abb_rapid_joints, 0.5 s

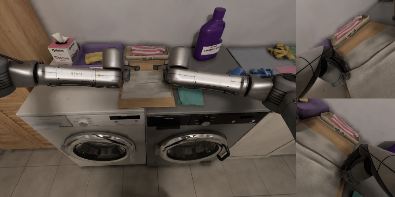R joints 62 42 -71 105 34 -76 79, 705 -98 45, 3 0 -100, 100 1 3, 0, tips 19 49 131, 25 63 134, 7 62 133, -11 62 131. L joints 72 47 -86 107 36 -68 89, 706 112 43, 4 0 -100, -100 0 -4, 0, tips 18 -47 132, 24 -62 135, 6 -62 134, -11 -59 131. Torso joints 702. Base. Head 0 49. Camera 136 0 548, 65 0 -76, 0 -100 0
T_ROB_R: MoveAbsJ [62.5,42.0,-70.5,104.8,33.8,-76.4,79.3], vmax, fine, tool0;
T_ROB_R: g_MoveTo 0.0;
T_ROB_R: Set_thumb [18.6,49.0,131.0];
T_ROB_R: Set_index [24.7,63.0,134.3];
T_ROB_R: Set_middle [6.7,62.4,133.1];
T_ROB_R: Set_ring [-11.1,61.6,131.4];
T_ROB_L: MoveAbsJ [72.2,47.4,-85.5,106.5,36.4,-67.8,89.5], vmax, fine, tool0;
T_ROB_L: g_MoveTo 0.0;
T_ROB_L: Set_thumb [18.2,-47.1,131.6];
T_ROB_L: Set_index [23.8,-61.8,134.5];
T_ROB_L: Set_middle [5.9,-61.8,134.3];
T_ROB_L: Set_ring [-11.2,-58.7,131.2];
Set_torso [702.1];
Set_base [0.0,0.0,0.0];
Set_head [0.0,48.8];

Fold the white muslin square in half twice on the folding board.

T_ROB_R: MoveAbsJ [66.6,44.0,-68.1,108.5,41.8,-81.4,78.1], vmax, fine, tool0;
T_ROB_R: Set_thumb [18.6,58.9,127.0];
T_ROB_R: Set_index [23.7,55.0,131.3];
T_ROB_R: Set_middle [6.7,60.4,133.1];
T_ROB_R: Set_ring [-11.1,60.2,131.4];
T_ROB_L: MoveAbsJ [77.2,50.4,-83.7,110.6,46.6,-70.9,87.0], vmax, fine, tool0;
T_ROB_L: Set_thumb [19.2,-59.5,126.9];
T_ROB_L: Set_index [22.8,-53.4,131.5];
T_ROB_L: Set_middle [5.9,-58.0,132.5];
T_ROB_L: Set_ring [-11.2,-58.6,131.2];
Set_torso [703.1];
Set_base [0.0,-0.2,0.0];
